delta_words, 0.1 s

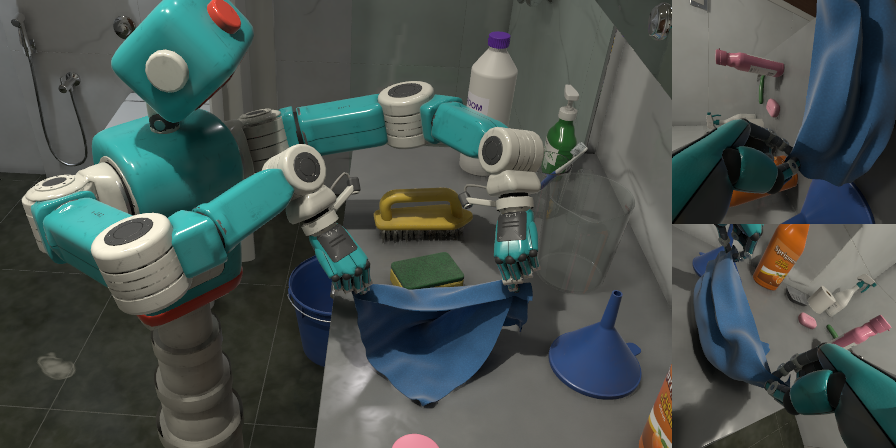R 30 539 624, 17 98 11, 56 0 -83, 0, tips 12 26 81, 12 36 82, 4 30 42, -7 28 37, -14 27 34. L 228 535 628, 35 93 -15, 38 0 92, 0, tips 10 -26 80, 12 -37 81, 4 -29 42, -6 -28 37, -14 -28 34. Camera 654, 0 58 82, 100 -1 0

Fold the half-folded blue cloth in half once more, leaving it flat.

R left 4 up 12 away 11 cw 2t499511496i501490496m500500500r500500500l500500500 L left 3 up 10 away 5 cw 1t501493497i501508496m500500500r500500500l500500500
